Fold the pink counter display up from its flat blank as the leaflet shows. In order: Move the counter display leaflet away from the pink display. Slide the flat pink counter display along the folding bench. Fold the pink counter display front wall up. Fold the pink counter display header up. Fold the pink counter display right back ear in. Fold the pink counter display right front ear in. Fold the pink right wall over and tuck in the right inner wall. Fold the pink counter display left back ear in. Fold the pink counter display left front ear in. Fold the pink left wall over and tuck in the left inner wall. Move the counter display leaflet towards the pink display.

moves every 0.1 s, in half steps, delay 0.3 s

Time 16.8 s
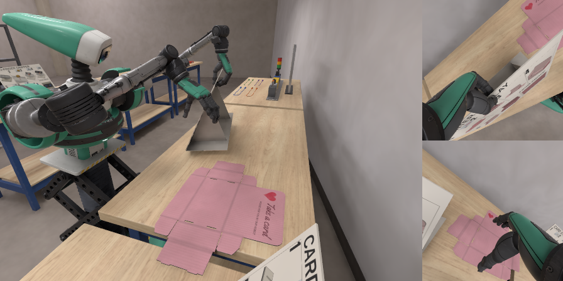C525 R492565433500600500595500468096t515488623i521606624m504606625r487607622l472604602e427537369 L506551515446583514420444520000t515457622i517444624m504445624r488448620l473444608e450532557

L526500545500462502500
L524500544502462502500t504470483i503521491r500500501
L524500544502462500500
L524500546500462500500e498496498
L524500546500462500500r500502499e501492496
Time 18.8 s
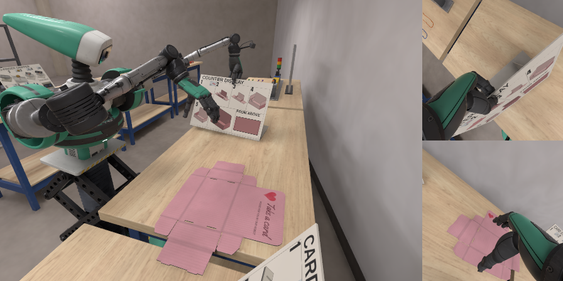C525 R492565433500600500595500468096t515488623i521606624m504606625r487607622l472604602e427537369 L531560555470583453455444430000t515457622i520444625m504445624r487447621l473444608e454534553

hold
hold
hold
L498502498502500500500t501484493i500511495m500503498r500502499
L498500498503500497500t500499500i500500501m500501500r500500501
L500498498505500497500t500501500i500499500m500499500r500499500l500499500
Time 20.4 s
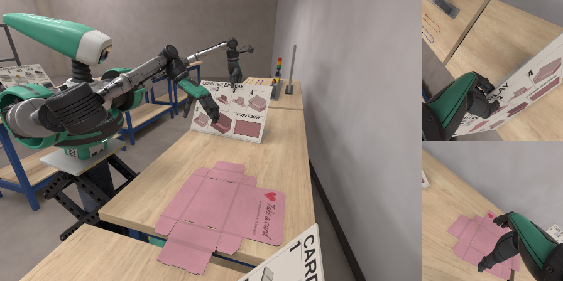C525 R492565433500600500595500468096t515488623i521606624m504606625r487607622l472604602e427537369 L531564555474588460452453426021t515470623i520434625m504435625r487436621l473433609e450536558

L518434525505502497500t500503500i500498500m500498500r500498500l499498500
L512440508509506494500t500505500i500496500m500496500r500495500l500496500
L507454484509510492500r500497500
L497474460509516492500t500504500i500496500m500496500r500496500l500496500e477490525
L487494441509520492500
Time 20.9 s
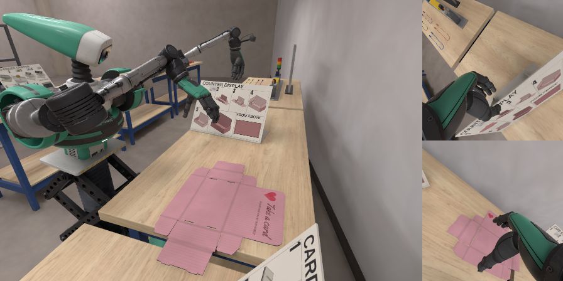C525 R492565433500600500595500468096t515488623i521606624m504606625r487607622l472604602e427537369 L535549561477590464450457425031t515476624i521430625m504430625r487430622l472428609e456529547

L480506429508522490500t500502500i500498500m500497500r501498500l500498500
L477508413508526490500
L476508399508530490500t500502500i500498500m500498500r500498500l500498500
L475508393508532488500
L475508393510534488500t500503500i500498500m500498500r500498500l500497500e492502510
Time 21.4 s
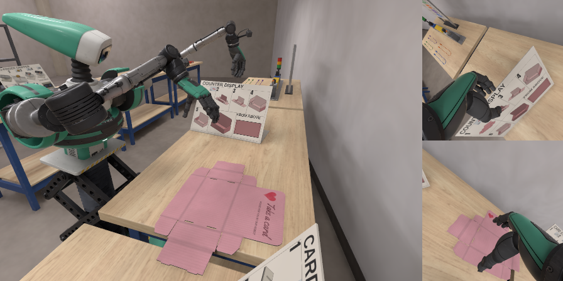C525 R492565433500600500595500468096t515488623i521606624m504606625r487607622l472604602e427537369 L533546547479595476434468432040t515481624i521426625m504425625r487425622l473423609e451528553

L475508395510532488500l500498500e495496503
L475508403508530490500i500499500r500498500e502498498
L482506426505522493500r500499500e503498495
L489506451503514495500
L495502477502508498500
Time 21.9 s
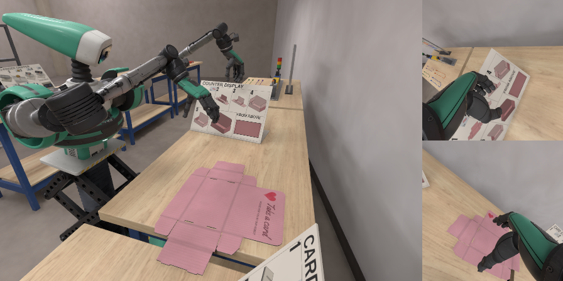C525 R492565433500600500595500468096t515488623i521606624m504606625r487607622l472604602e427537369 L527549519485598491414483452045t515483624i521423625m504423625r488423622l473420609e448530558

L497500495
hold
hold
hold
R498502502502500502500
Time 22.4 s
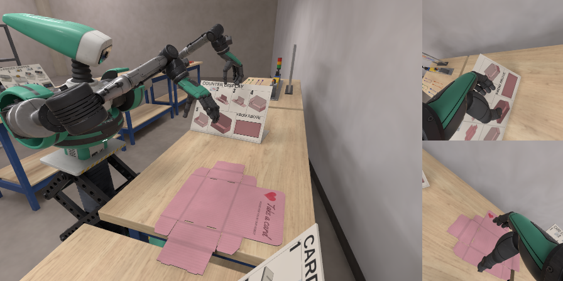C525 R492565433500600500595500468096t515488623i521606624m504606625r487607622l472604602e427537369 L524550511487599495409486461046t515484624i521423625m504423625r488422622l473420609e448530557

R496506509509500502500
R492510518519498504500e496504491
R486514528528498508500e492508483
R479514537537498512500e495514485
R475512546547500517500e493526479
R469506554558502520500e490530473
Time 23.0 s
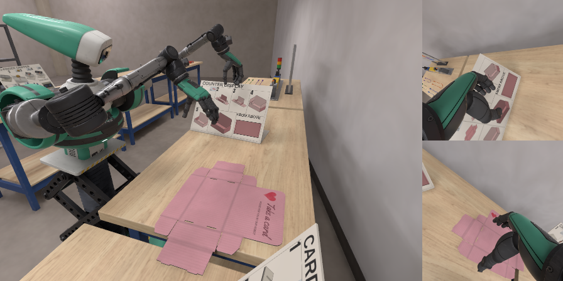C525 R491567435498600507595504469096t515488623i521606624m504606625r487607622l472604602e426538368 L524550511487599495409486461046t515484624i521423625m504423625r488422622l473420609e448530557

R462498559567504524500e485530468
R456484561574508531500e483532467
R452464560582512538500e478534464
R454444553587516545500e475540462
R459422539593522553500e471542461
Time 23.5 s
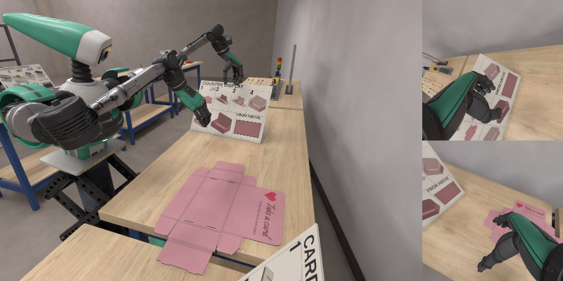C525 R482568453481580557590537478096t515488623i521606624m504606625r487607622l472604602e423546360 L525550511487599495409486461046t515484624i521423625m504423625r488422622l473420609e448530557

R470406521597526563500e467546460
R485390495601528570500e461544461
R503382467603530578500e455546461
R522386434606532585500e451548462
R542400403608534591500e445548463
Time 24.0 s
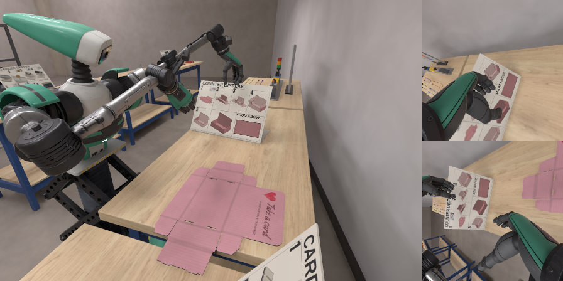C525 R472549465477508597564576509096t515488623i521606624m504606625r487607622l472604602e417554352 L524550511487599495409486461046t515484624i521423625m504423625r488422622l473420609e448530557

R560424372607532598500e441546466
R568456350610530601500e438540468
R569496338610530601500
R564534333608532601500
R549568338607532600500
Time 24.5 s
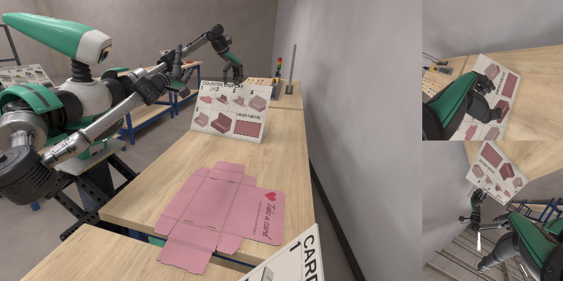C525 R484517439546425548510558581096t515488623i521606624m504606625r487607622l472604602e400567340 L524550511487599495409486461046t515484624i521423625m504423625r488422622l473420609e448530557

R529600350605532596500e432516480
R507622370600534591500
R482634389592538586500
R460640410587540581500
R442638429580544577500
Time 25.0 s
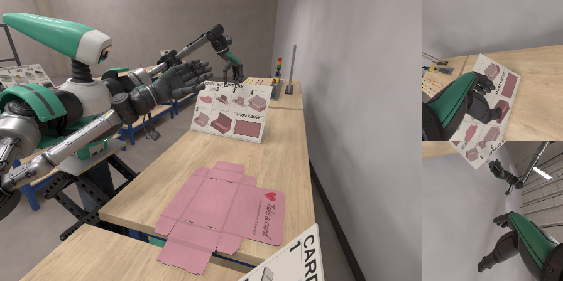C525 R498532397595480477519480596096t515488623i521606624m504606625r487607622l472604602e385572335 L524550511487599495409486461046t515484624i521423625m504423625r488422622l473420609e448530557

R429628444573546572500e454492494
R421610456567546565500e456492495
R421588466559546557500e462488496
R433564474551544544500e471488498
R447544481540540532500
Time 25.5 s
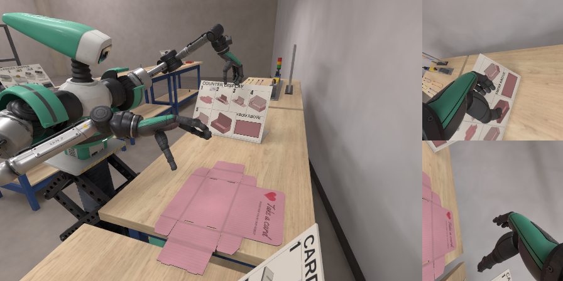C525 R485572373563570466576454546096t515488623i521606624m504606625r487607622l472604602e369570332 L524550511487599495409486461046t515484624i521423625m504423625r488422622l473420609e448530557

R458530485532534524500
R468522486527528519500
R477516491519522514500
R484508493512516510500
R491504496508510507500
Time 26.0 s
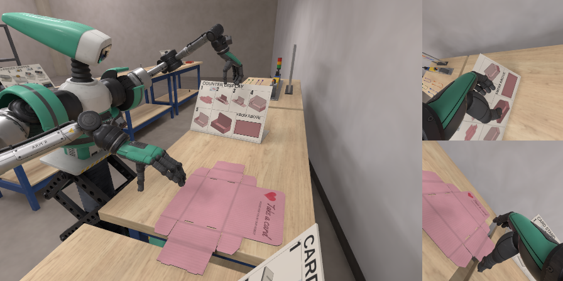C525 R467590368522597488597477495096t515488623i521606624m504606625r487607622l472604602e361567331 L524550511487599495409486461046t515484624i521423625m504423625r488422622l473420609e448530557

hold
R498500500
R498500500500500500500
hold
R500498500
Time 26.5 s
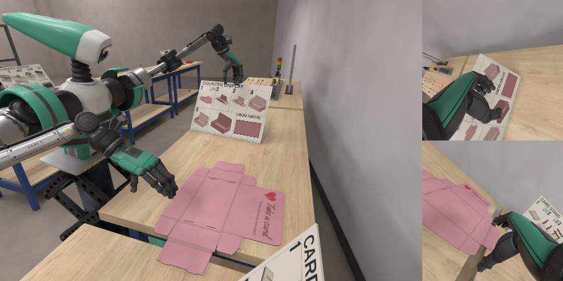C525 R462592366513599497597486480096t515488623i521606624m504606625r487607622l472604602e359566331 L524550511487599495409486461046t515484624i521423625m504423625r488422622l473420609e448530557

Lt509496501i500493501m500498500
Lt534480497i501480499m500485503r499493501l499498500
Lt551458484i504451486m500460500r498472499l496488498
Lt545440466i505445475m500443488r496451490l492476492
Lt514434455i504461478m500443475r496449482l490468483
Lt490450463i502483487r498467483l492472481
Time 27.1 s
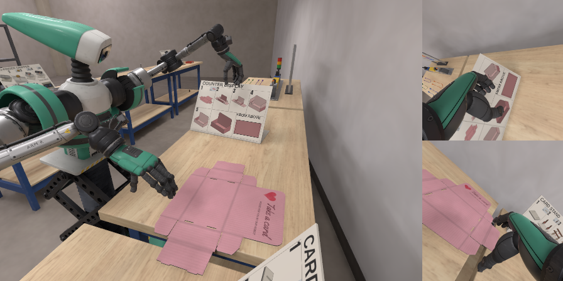C525 R462592366513599497597486480096t515488623i521606624m504606625r487607622l472604602e359566331 L524550511487599495409486461047t526479625i521415626m504419626r487421622l473420609e448530557

Lt490475481i501493493m500485489r499486489l496484488
Lt493492495i501499499m500499499l499494495
Lt497505507i502508508m500531519r500513509l500502502
Lt489512515i502517514m501587512r504563516l503527515
Lt480518516i502527518m501605470r507597484l512569505
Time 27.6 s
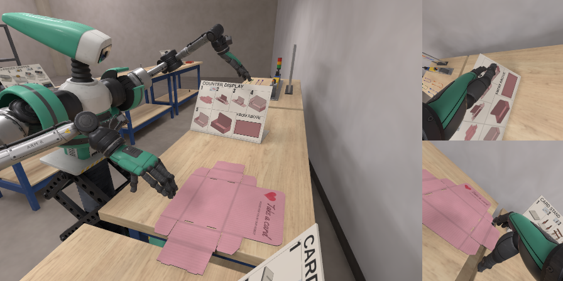C525 R462592366513599497597486480096t515488623i521606624m504606625r487607622l472604602e359566331 L524550511487599495409486461030t561400576i526360601m504349605r483362605l461382590e448530557

Lt476515511m501574441r506581449l516577471
Lt482511505r504539441l510552452
Lt492503498i500506503r501506466l506515460
Lt498503500m500500493l503500487
Lt500502501m500500497r500499496l501499495
